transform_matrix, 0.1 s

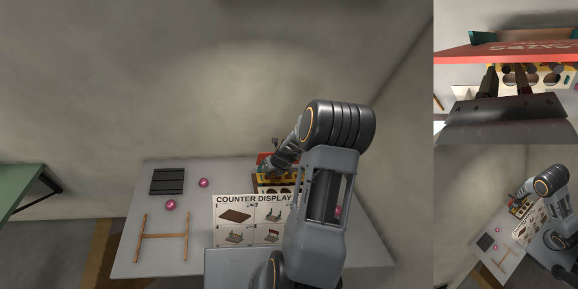R 497 -94 926, 25 4 -97, 15 -99 0, 32. Base. Camera 19 164 1620, 68 -2 -73, -3 -100 0
matrix: 0.958 0.147 0.247 0.497 0.141 -0.989 0.040 -0.094 0.250 -0.003 -0.968 0.926; gripper: 0.032
base: 0.000 0.000 0.000

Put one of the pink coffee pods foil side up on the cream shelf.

matrix: 0.966 0.110 0.234 0.498 0.096 -0.993 0.072 -0.084 0.240 -0.047 -0.970 0.973
